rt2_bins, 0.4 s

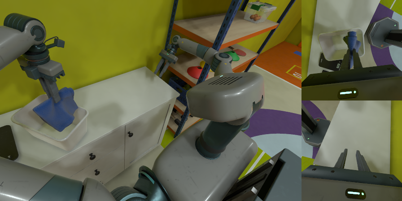R 660 -417 94, -6 58 -81, 99 11 0, 36. L 557 253 279, 0 1 -100, -86 -51 -1, 10. Camera 22 284 739, 49 -52 -70, -63 -77 13

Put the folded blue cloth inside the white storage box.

0 128 128 128 128 128 128 184 115 125 66 127 128 127 243
